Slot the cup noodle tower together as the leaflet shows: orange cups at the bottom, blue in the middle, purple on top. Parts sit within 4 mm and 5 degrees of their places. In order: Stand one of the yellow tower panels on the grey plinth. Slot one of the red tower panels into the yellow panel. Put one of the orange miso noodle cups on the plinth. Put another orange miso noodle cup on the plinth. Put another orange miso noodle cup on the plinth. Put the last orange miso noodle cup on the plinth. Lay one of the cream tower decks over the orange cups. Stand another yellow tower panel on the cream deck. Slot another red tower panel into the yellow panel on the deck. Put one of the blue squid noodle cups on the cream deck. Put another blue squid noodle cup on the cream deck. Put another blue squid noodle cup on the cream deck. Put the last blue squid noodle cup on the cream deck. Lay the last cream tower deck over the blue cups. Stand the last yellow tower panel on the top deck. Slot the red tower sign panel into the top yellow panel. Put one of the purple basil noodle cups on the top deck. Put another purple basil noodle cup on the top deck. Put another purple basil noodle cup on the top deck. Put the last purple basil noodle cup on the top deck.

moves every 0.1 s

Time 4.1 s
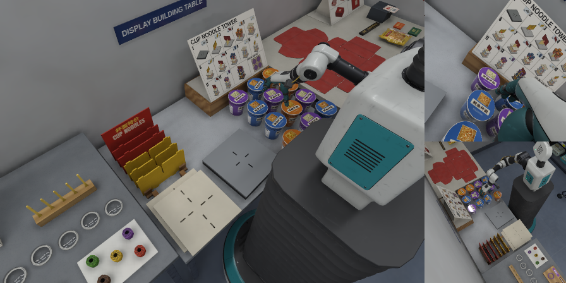C553 R565685443500600500433500574096t515488623i521606624m504606625r487607622l472604602e657652403

R499499499
hold
Ri501500500r500489501l500498501
Ri502500500m501500500r500458494l502476507
Rm502500500r502437467l506446496
Rr503452448l507440467
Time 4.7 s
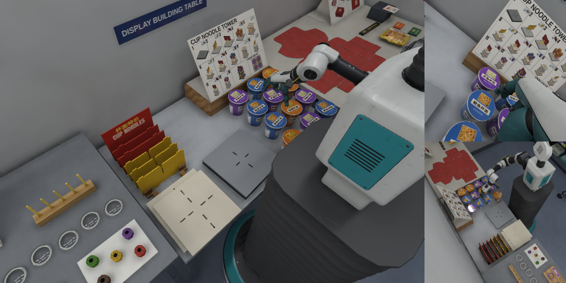C553 R565685443500600500433500574096t515488623i523605624m505606625r489548600l476560604e657652403

Ri501500500l505464455
Rl501491467
Rl500501486
Rr500500498l500501496
R498498500r500500496l500501497
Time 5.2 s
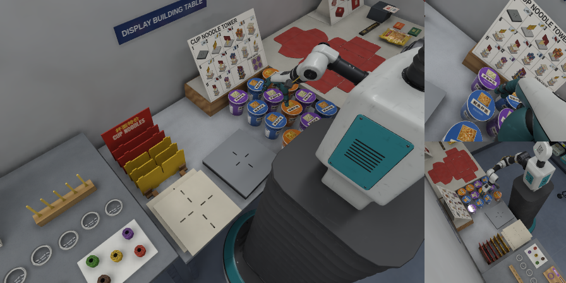C553 R565685443500600500433500574096t515488623i524605624m506606625r490540569l479539561e657652403

R496497500499501502500r500500498
R492496500498502505500r500500498
R487494501497504508500
R481491502495505511500
R476488503493507515500
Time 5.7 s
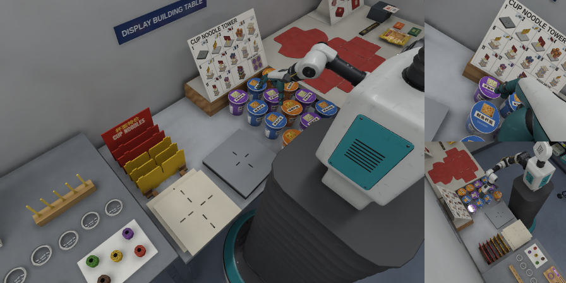C553 R558682443486599494438495579096t515488623i524605624m506606625r490540567l478539560e655653403

R472484505491508519500
R468479506489509522500
R466473508487511525500
R464468510484512528500
R464461514482513531500
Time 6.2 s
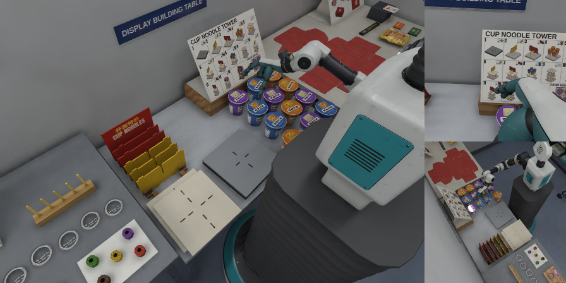C553 R541670447446582480456492589096t515488623i524605624m506606625r490540567l478539560e648656404

R465455517480514533500
R468449521477515536500
R473444526474514538500
R479439532472514541500
R487437538470514543500
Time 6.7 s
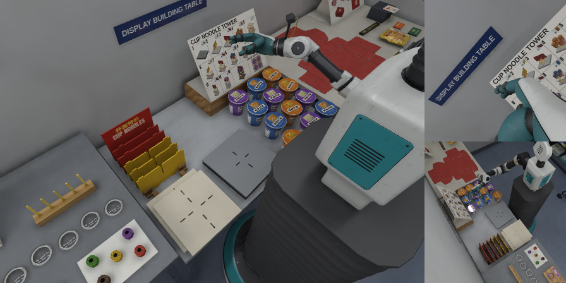C553 R523635463402507479481519596096t515488623i524605624m506606625r490540567l478539560e636658407

R496438542468513545500
R505441547466513547500
R514446552464512549500
R522455555463510551500
R529466558463510553500
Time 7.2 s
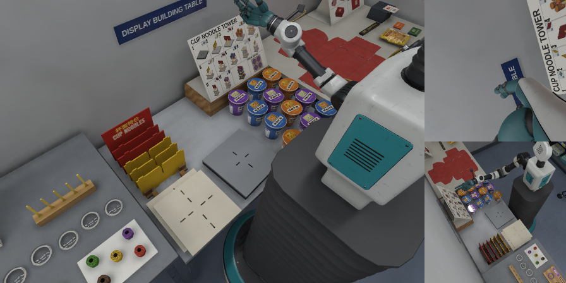C553 R531604493437426523462555574096t515488623i524605624m506606625r490540567l478539560e620658411

R533480557464509553500
R535494555464509554500
R534508551464509555500
R530522545465510555500
R524533537466511554500
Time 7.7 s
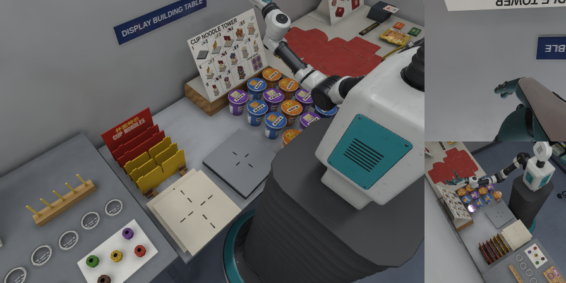C553 R553609524523441577421536551096t515488623i524605624m506606625r490540567l478539560e602655414

R516541528468511553500
R507543519469512552500
R499537510471512550500
R490526502474510546500
R482518497477508542500
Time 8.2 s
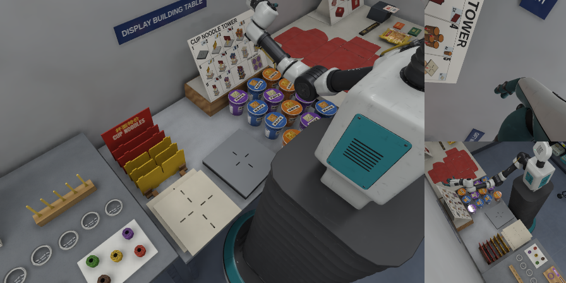C553 R554632532556528578422488561096t515488623i524605624m506606625r490540567l478539560e586646417

R476512493478507539500
R473509490479506535500
R469506487479505531500
R468504484480505528500
R467501482481504525500
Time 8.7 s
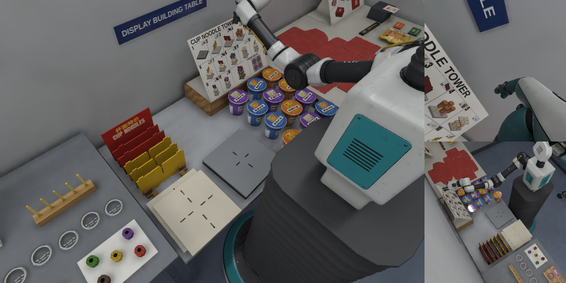C553 R537640525529581551442473577096t515488623i524605624m506606625r490540567l478539560e575636420

R468499481482503522500
R470496481483503519500
R473495481484502516500
R476494482486501513500
R479494484488501511500
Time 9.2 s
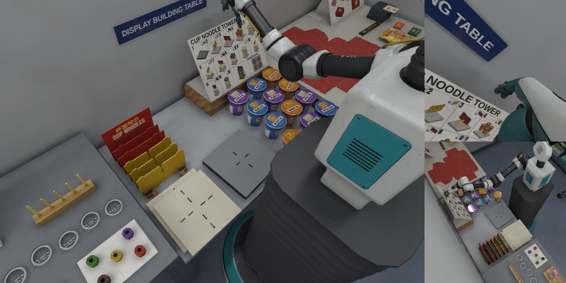C553 R521639515502597523453481586096t515488623i524605624m506606625r490540567l478539560e569628421

R483494486491501509500
R487494488493500506500
R492494491495500504500
R495496494497500502500
R498498497499500501500
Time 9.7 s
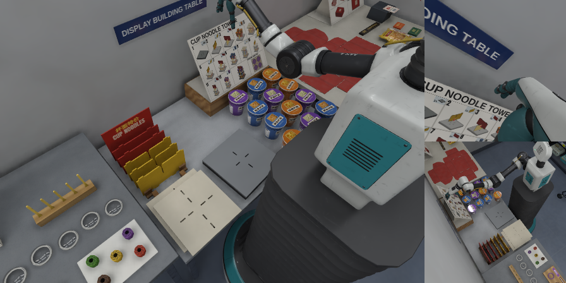C553 R515638510494599513455486588096t515488623i524605624m506606625r490540567l478539560e567625421

hold
hold
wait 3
R501497497
hold
R500497497
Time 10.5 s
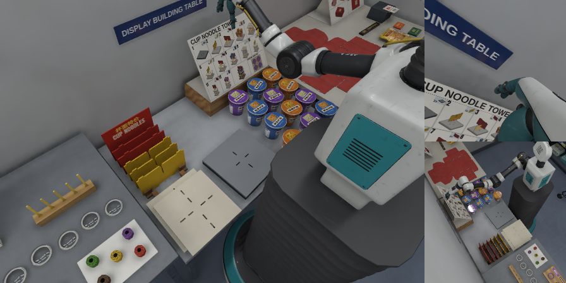C553 R515637510494599513455486588096t515488623i524605624m506606625r490540567l478539560e567626421

hold
hold
hold
B499502501
B498507502
B497514504
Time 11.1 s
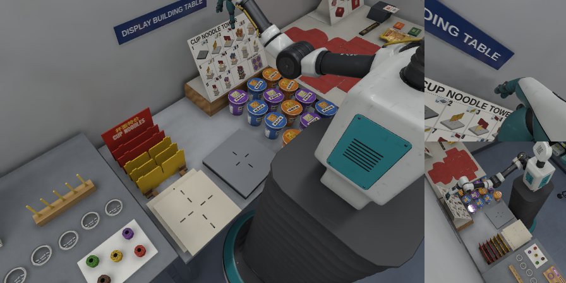C553 R515637509494599513455486588096t515488623i524605624m506606625r490540567l478539560e566626419

B495521507
B493527510
B491533511
B490539512
B488543514
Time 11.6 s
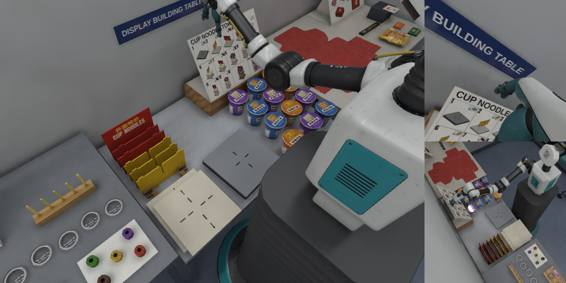C553 R498637492493599512452486586096t515488623i524605624m506606625r490540567l478539560e554626405

B487547516
B486551517
B485555518
B485556519
B485558520
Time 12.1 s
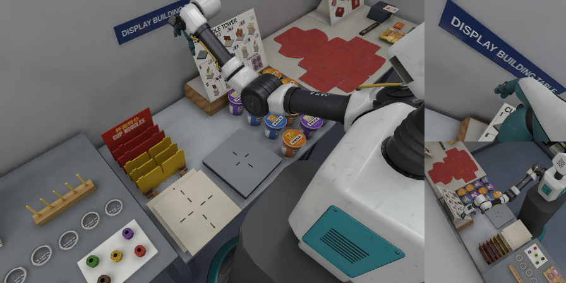C553 R472637460492599512446486583096t515488623i524605624m506606625r490540567l478539560e534626377

B484559520
B484559520
B484558520
B484556519
B485555518
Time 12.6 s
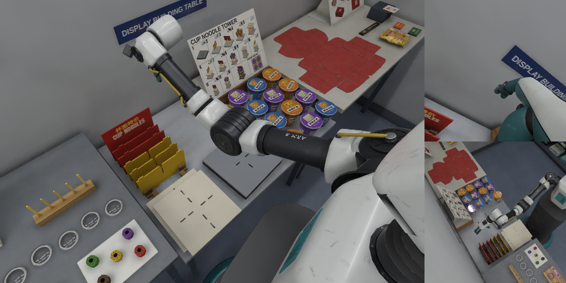C553 R446637423492599511440486579096t515488623i524605624m506606625r490540567l478539560e513626345

B486551517
B487547516
B489543515
B490538512
B491533511
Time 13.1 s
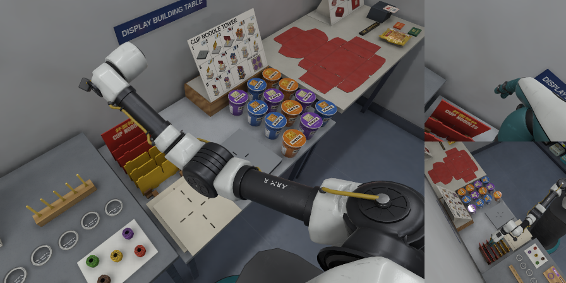C553 R428637395491599511436486575096t515488623i524605624m506606625r490540567l478539560e499626319

B493527509
B495521507
B496514504
B498507502
hold
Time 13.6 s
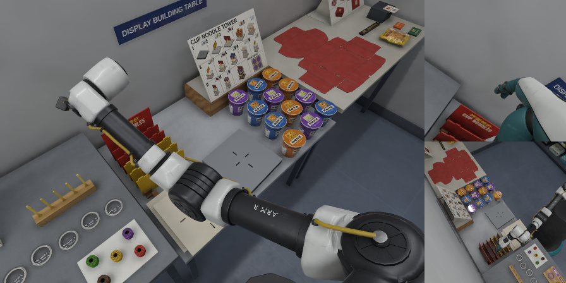C553 R420637380491599511434486574096t515488623i524605624m506606625r490540567l478539560e493626308

hold
hold
hold
hold
hold
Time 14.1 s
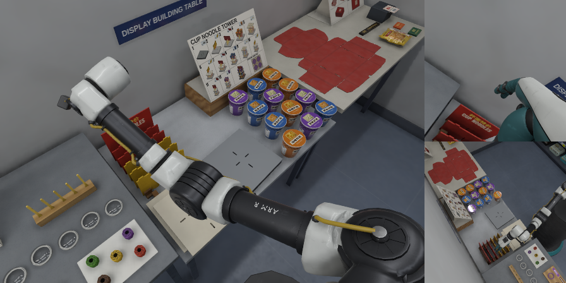C553 R420637381491599511434486574096t515488623i524605624m506606625r490540567l478539560e493626308

hold
hold
hold
hold
R506508498t500511501i500485501m500488500
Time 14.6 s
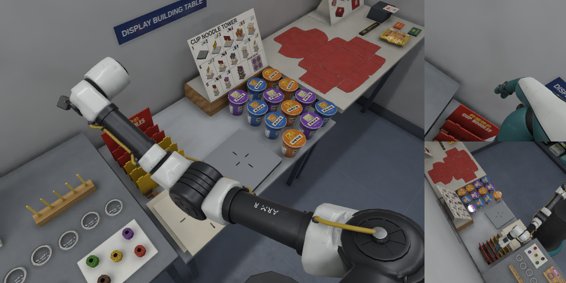C553 R420637381491599511434486574096t515488623i524605624m506606625r490540567l478539560e493626308

R512520498
R517532499t500514501i500488500m500488500
R521538499t500512500i500489500m500488500
R523543499t500512500i500488500m500488500
R523543499t500512500i500489500m500488500
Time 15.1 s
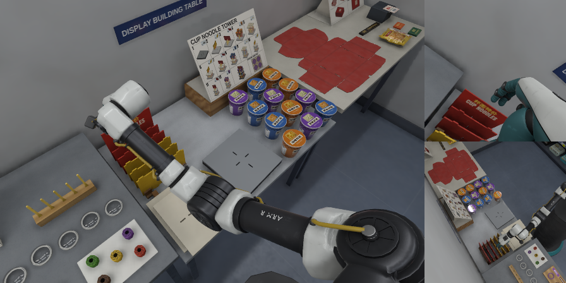C553 R429655381491599511434486574061t515508624i524582626m506585625r490540567l478539560e503640306

R523543498t500511500i500488500m500488500
R524544498t500510500i500488500m500488500
R523544499t500509500i500487500m500488500
R522544499t500510500i500494500m500489500
R523544500t500510500i500496500m500495500
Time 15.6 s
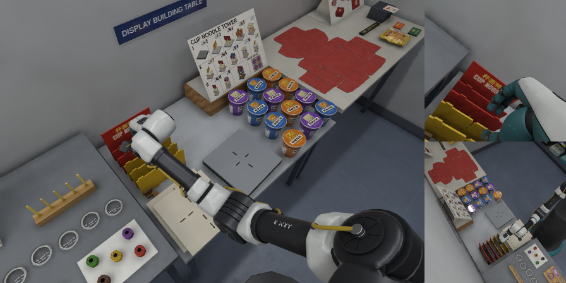C553 R442680381491599511434486574026t515524625i524564626m506566626r490540567l478539560e518654303

R523543499t500504500m500496500
R523541499m500499500
R522538499t500504499i500497499m500496499r500501499l501500499
R516528499t500503500i500499500m501499500r500500499l501500500
R511519499t500502500
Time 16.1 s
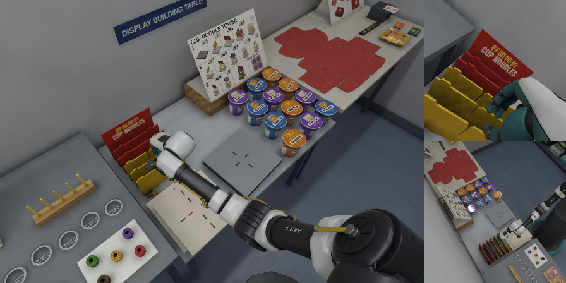C553 R453702381491599511434486574015t515531624i524561625m506561625r490540566l479539559e529661301

R506509499i500501500m500501500
R502501499
hold
hold
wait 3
R499498499
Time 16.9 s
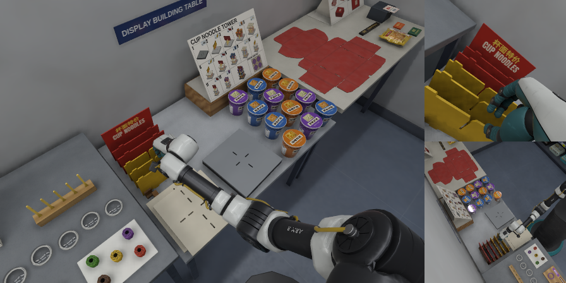C553 R454704381491599511434486574016t515531624i524562625m506562625r490540566l479539559e530661301

hold
hold
hold
R500505498
R500513498
R500517498
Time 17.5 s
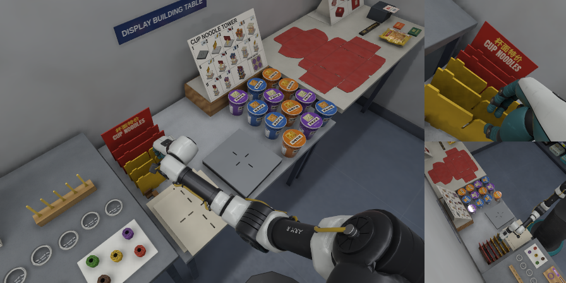C553 R454707381491599511434486574016t515531624i524562625m506562625r490540566l479539559e530661301

R500516498
R500514498
R500511499
R500505499
hold
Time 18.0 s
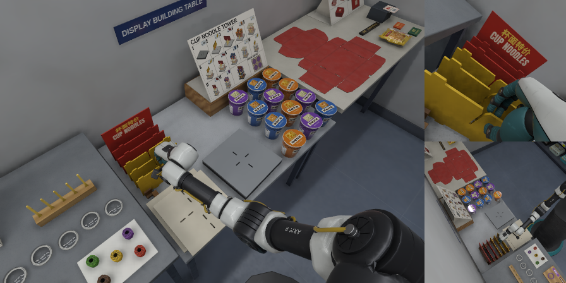C553 R454715381491599511434486574016t515531624i524562625m506562625r490540566l479539559e528661300

hold
R501499499t500505500i500495500m500495500
R501500500
Rt500505500i500495500m500495500
Rt500505500i500495500m500495500
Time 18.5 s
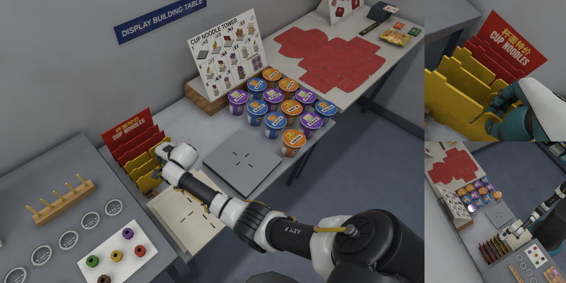C553 R454715381491599511434486574005t515537625i524557625m506557625r490540566l479539559e528661301

Rt500505500i500495500m500495500
R500496499t500505500i500495500m500495500
R501488498t500504498i499498499m500499499
R501477499t501511496i498496498m500496497r500501498l500500498
R503467500500502500500t502517493i498493497m499494496r500500497
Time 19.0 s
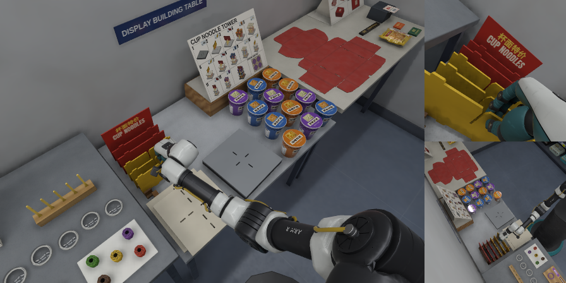C553 R454709381491599511434486574000t515539624i523554625m506554625r490540565l479539558e529661300

R505463501500505500500t502517493i498492497m499493496r500500497l500500497
R512470502500510500500m499492496r500500497
R521479504499515499500i498491496r500500497l501501498
R529487506499518499500r500500497l501501498
R535492508500519499500r500500497l500501498
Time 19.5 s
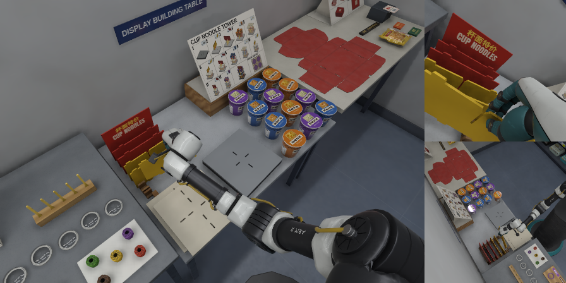C553 R463698384493599512451487586000t515540624i523554625m505554625r491540561l479540555e534662301

R538497508500519499500
R538499508500519500500r500501497l500500498
R539500507500519499500
R539501506500519499500l500501498
R537500506501519499500r499501499
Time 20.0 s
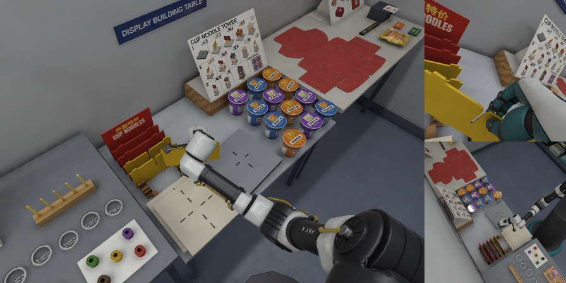C553 R486698389499599513489487599000t515540624i523554625m505554625r491541557l479541552e545664302

R537501506500519499500
R536501505500518500500
R536501505501518500500t501516494m500493497r500502499
R536502505500519499500
R536501505500519499500
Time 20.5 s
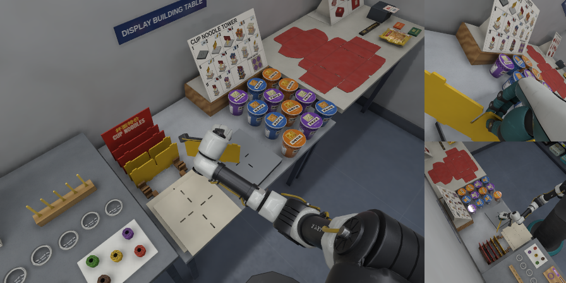C553 R506700393504599513524487596000t515540624i523554625m506554625r490543556l478542551e554664304

R535502504500519499500
R535502504500518500500
R536503504500518500500
R537504504501519499500
R535504504501518499500
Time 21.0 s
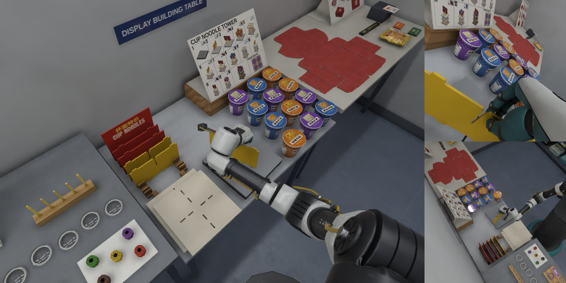C553 R526702396508599512555486582000t515540624i523554625m506554625r490543556l478542551e562661308

R532504503500517500500
R524503502500513500500
R517501501500509499500
R508499499
R502498499
